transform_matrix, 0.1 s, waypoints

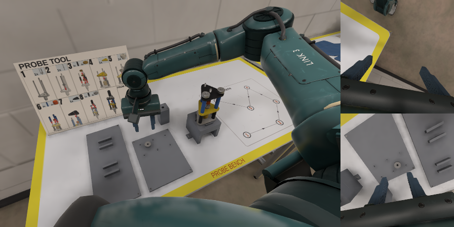R 457 -108 930, 0 0 -100, 25 97 0, 44. L 278 360 967, 0 -1 -100, -29 96 -1, 110. Base. Head -26 46. Camera 102 -35 1355, 63 -30 -72, -43 -90 0
right matrix: -0.967 0.254 -0.001 0.457 0.254 0.967 0.001 -0.108 0.001 0.001 -1.000 0.930; gripper: 0.044
left matrix: -0.957 -0.290 0.000 0.278 -0.290 0.957 -0.005 0.360 0.001 -0.005 -1.000 0.967; gripper: 0.110
base: 0.000 0.000 0.000
head: -0.450 0.798

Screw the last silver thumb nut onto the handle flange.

right matrix: -0.997 0.073 -0.001 0.457 0.073 0.997 0.000 -0.108 0.001 0.000 -1.000 0.907; gripper: 0.045
left matrix: -0.960 -0.281 0.000 0.278 -0.281 0.960 -0.003 0.361 0.001 -0.003 -1.000 0.968
head: -0.453 0.798
